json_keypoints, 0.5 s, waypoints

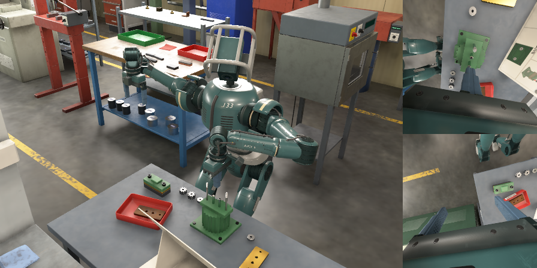R 308 -330 1165, 0 0 -100, 0 100 0, 110. L 408 234 1014, -2 -2 -100, 100 1 -2, 0. Base. Camera 1287 913 1867, -66 -57 -50, -65 76 0
{"right": {"points": [308.1, -330.4, 1284.7, 308.1, -395.4, 1164.7, 308.1, -265.4, 1164.7]}, "left": {"points": [410.4, 237.0, 1134.2, 417.8, 234.2, 1014.1, 397.8, 234.0, 1014.5]}, "base": [0.0, 0.0, 0.000]}

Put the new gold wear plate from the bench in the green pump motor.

{"right": {"points": [308.9, -329.8, 1285.6, 308.8, -394.8, 1165.6, 308.9, -264.8, 1165.6]}, "left": {"points": [421.5, 299.8, 1134.2, 453.4, 310.3, 1013.4, 385.5, 283.8, 1015.2]}, "base": [-0.3, -0.2, 0.000]}
